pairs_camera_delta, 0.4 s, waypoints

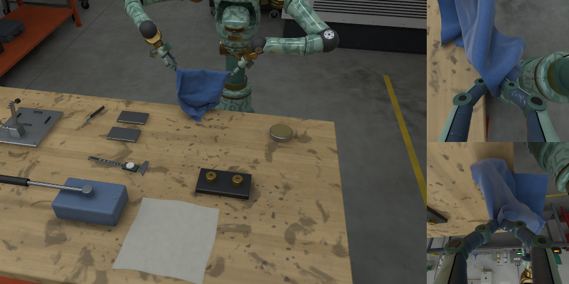R -155 -296 1444, 52 74 42, 30 -62 72, 0, tips 0 -4 95, 0 6 95. L 76 -280 1489, -55 49 68, 28 -65 70, 0, tips 0 4 97, 0 -5 99. Camera 1829, 0 -75 -67

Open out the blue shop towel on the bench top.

R: position x=+38 y=-64 z=-49 rotation rx=+0.9 ry=-10.8 rz=-5.5 thumb thumb_x=+0 thumb_y=+11 thumb_z=-6 index index_x=+0 index_y=-17 index_z=-9 | L: position x=+49 y=-32 z=-51 rotation rx=+2.6 ry=-1.6 rz=+11.4 thumb thumb_x=+0 thumb_y=-16 thumb_z=-10 index index_x=+0 index_y=+26 index_z=-17
